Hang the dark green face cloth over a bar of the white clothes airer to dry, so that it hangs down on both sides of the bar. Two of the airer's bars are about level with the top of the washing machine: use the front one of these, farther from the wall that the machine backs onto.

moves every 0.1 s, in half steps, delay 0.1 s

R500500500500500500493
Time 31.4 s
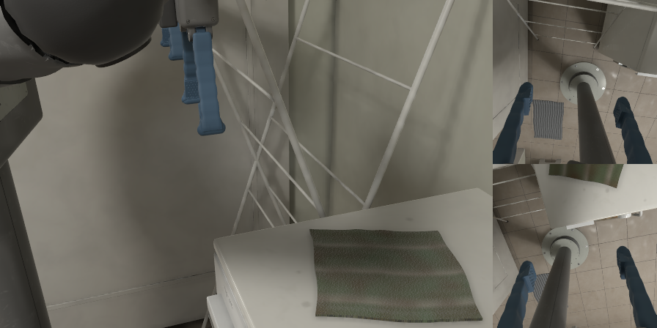C524 R482554415500600500524500403124e474503333 L463547498500600500525500403124e437514571

R514506501500502500500 L498494499
R536516506500504500483 L496486499
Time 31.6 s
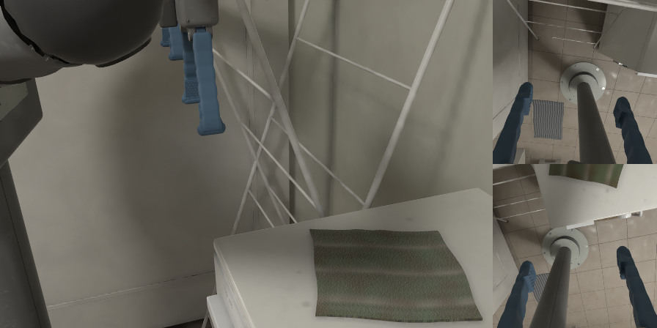C524 R482554415500600500524500403124e474503333 L463547498500600500525500403124e437514571

R562528509500508500500 L491478498e496476499
R581536514500510500473 L491474498e493470499
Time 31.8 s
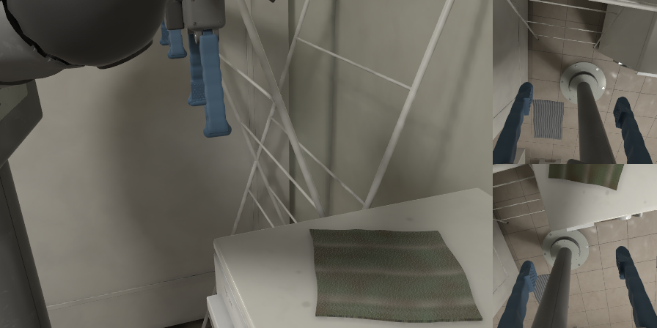C524 R487556416499600500523500403107e475504334 L463545498500600500525500403124e437512571

R595542516500514500500 L491470498e493468499
R604550517501514498489 L491466498e494468498
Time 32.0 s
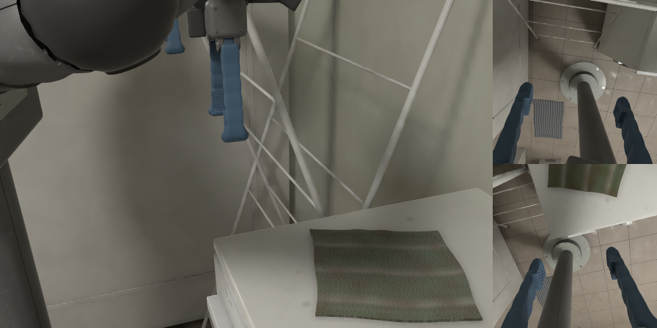C524 R493558417499600500520500402095e475504335 L462544498500600500525500403124e436511571

R610556517500516497500 L493462497e493468497
R610558517500514497489 L491460498
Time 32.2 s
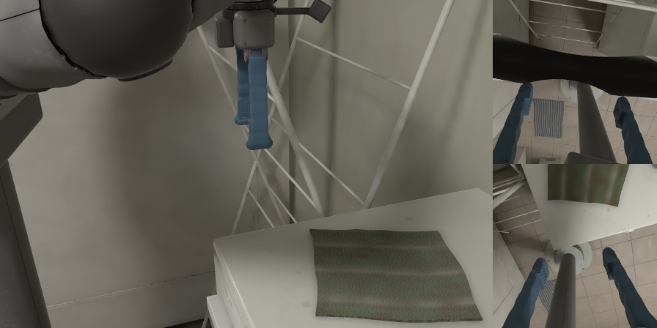C524 R504564419499600500514500401084e478508340 L461540497500600500525500403124e436507570

R609562518500514497500 L491458498
R609564518500514497490 L493454499e488460496
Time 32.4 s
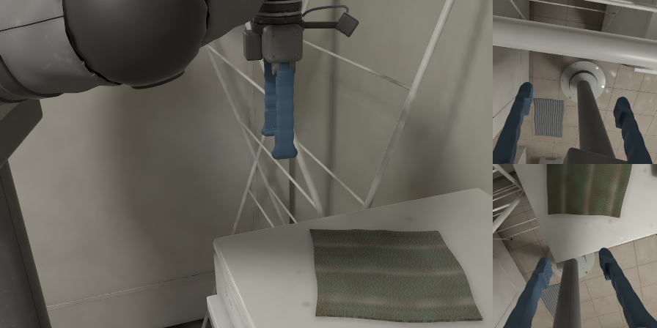C524 R513569420499600500510500401074e480510344 L460536497500600500525500403124e435504570

R604570517500514497500 L493454497e487456494
R603574516500516497491 L494454498e484454495
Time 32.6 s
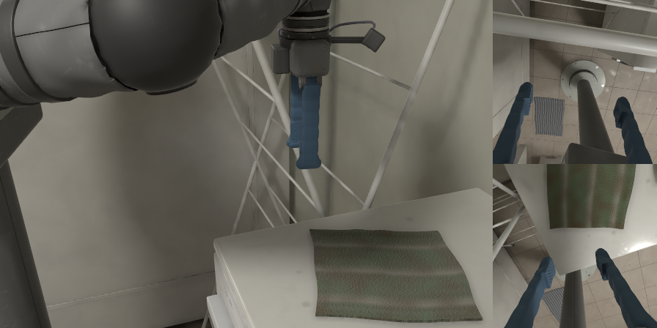C524 R523574422499600500506500400064e483513349 L460532497500600500524500403124e434500569

R598580515501514498500 L494456498e487460494
R595584516501514496494 L496458499e487462494
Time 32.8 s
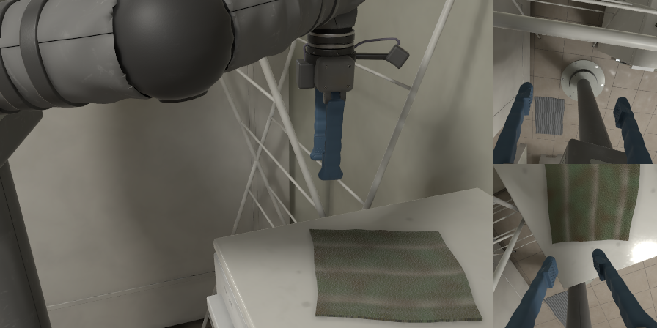C524 R529579422499600499503499400055e484515352 L459529497500600500524500403124e433498569

R588588515501512496500 L496462499e487466494
R580594513500512497497 L496466499
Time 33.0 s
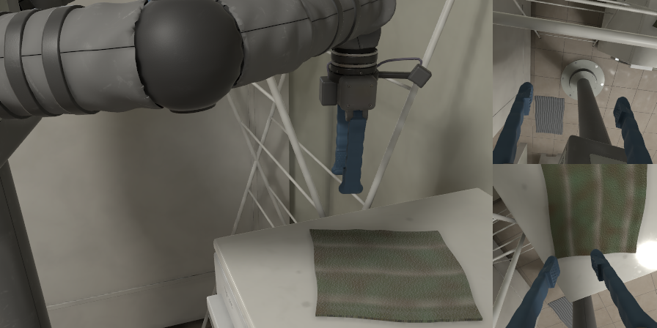C524 R539588424499600500498500400050e486521360 L459525497500600500524500403124e432493568

R568596511500512497500 L496468499
R555594508500510497500 L496470499
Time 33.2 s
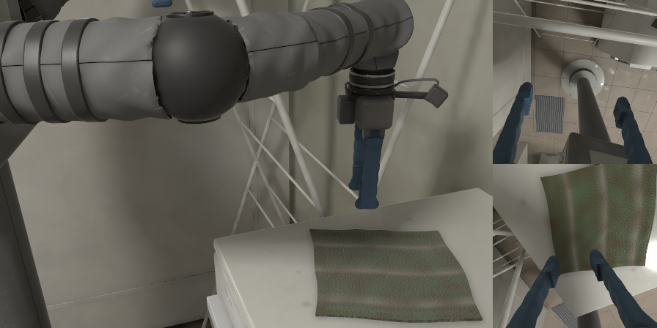C524 R544595425499600500495500400047e487523363 L458523497500600500525500403124e431492568

R539586509501508496500 L496472499e488474496
R526574506 L497476500e485472496
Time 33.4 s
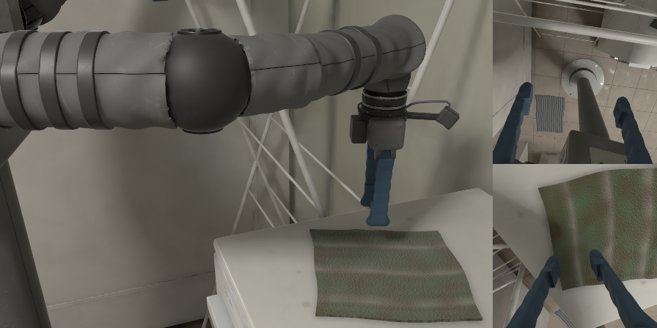C524 R548603425499600499492499400047e487528369 L458520496500600500524500403124e431490567

R516552505 L498482499e487478497
R509528502501502498500
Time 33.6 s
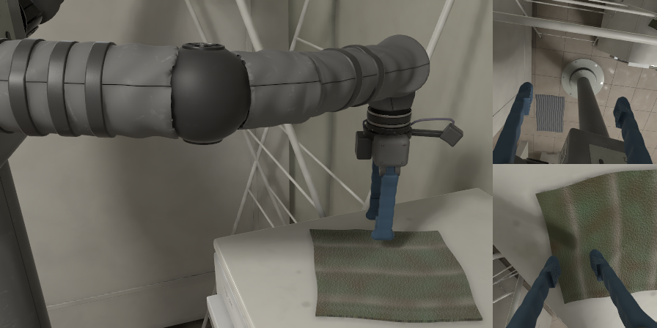C524 R550609426500600500491500400047e487532372 L458518496500600500524500403124e429488567

R504510501
hold
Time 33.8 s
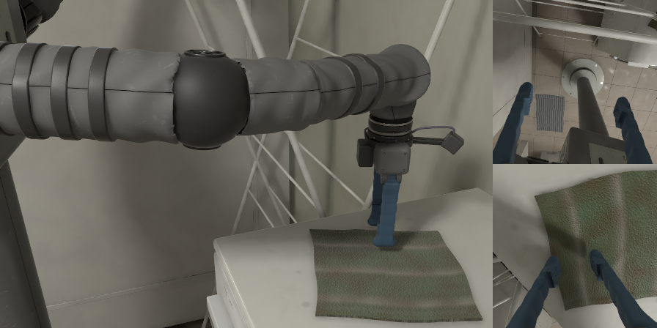C524 R551611426500600500490500400047e487534374 L458517496500600500524500403124e429486567

hold
hold
R500504500
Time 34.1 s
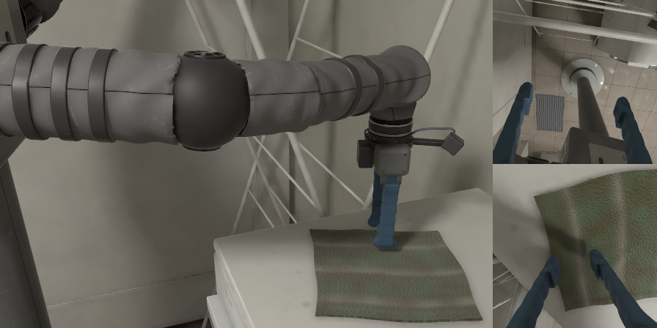C524 R551611426500600500490500401047e487535373 L458517496500600500524500403124e429486567

R500512503
R500518503
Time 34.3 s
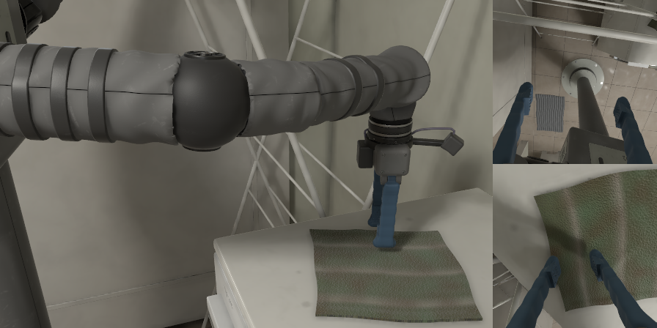C524 R551612426500600500490500401047e487535373 L458517496500600500524500403124e429486567

R500520503
R500516500
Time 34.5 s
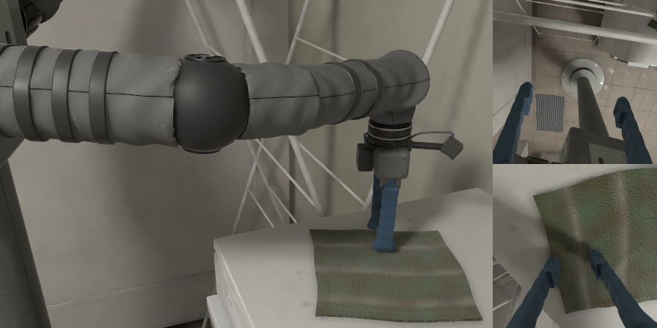C524 R551614426500600500490500401047e487536374 L458517496500600500524500403124e429486567

R500512500
R500510500
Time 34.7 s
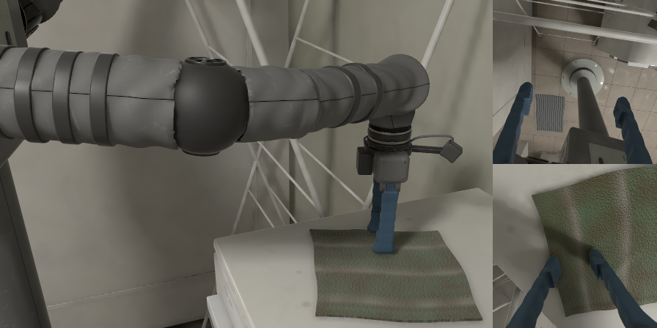C524 R551615426500600500490500401047e487536374 L458517496500600500524500403124e429486567

R500510500
hold
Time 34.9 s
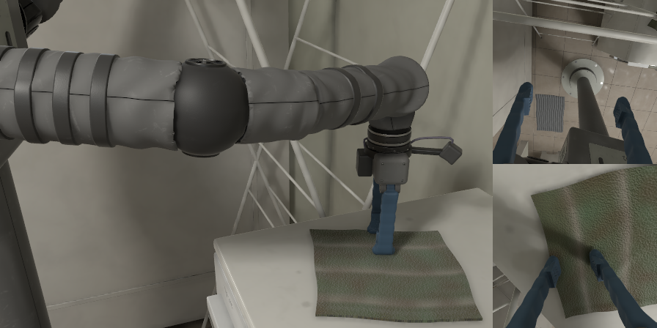C524 R551615426500600500490500401047e487537374 L458517496500600500524500403124e429486567

hold
L502500501
R500508500500500500488
hold
R500510500500502500490
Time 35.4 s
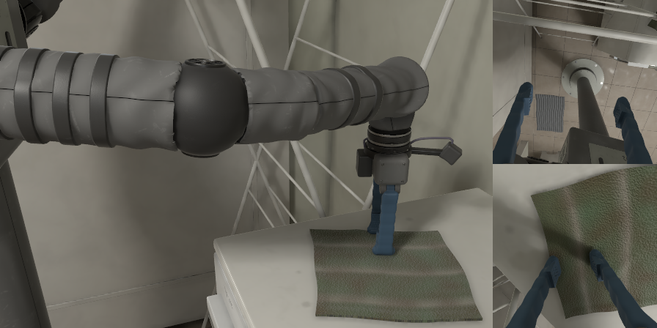C524 R551615426500600500490500401046e487537375 L458517496500600500524500403124e429486567

R498510499500504500500
R498510499499506502490
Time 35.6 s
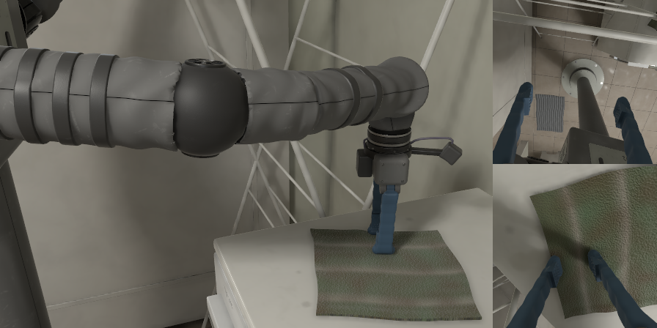C524 R551615426500600500489500401035e487537375 L458517496500600500524500403124e429486567

R498508499499504502490
R497510500499500502490
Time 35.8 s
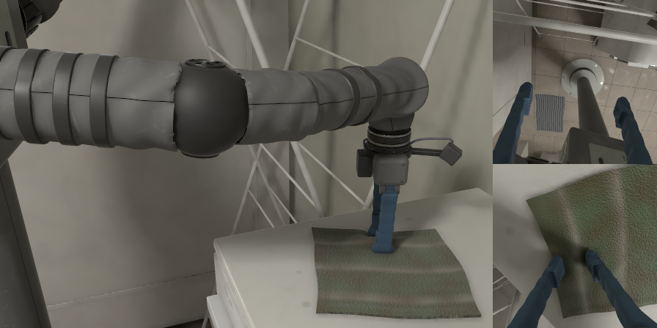C524 R551615426500600500488500401035e487537375 L458517496500600500524500403124e429486567

R497510500500496500490
R498508499500494500490
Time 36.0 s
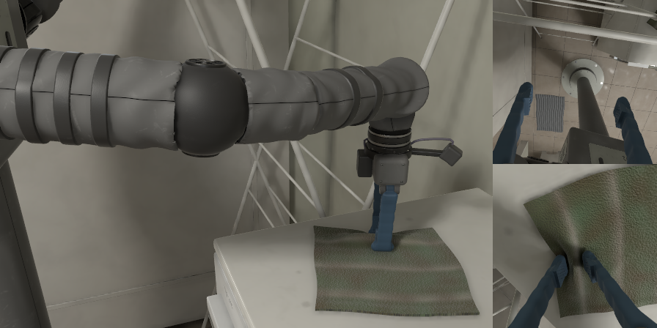C524 R551616426500600500488500401025e487537375 L458517496500600500524500403124e429486567

R498508499500496500490
R498508499500498500490
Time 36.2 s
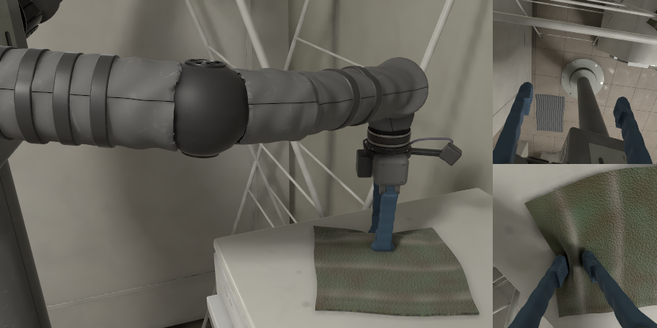C524 R551616426500600500490500401024e487537375 L458517496500600500524500403124e429486567

hold
R498508499499500502490
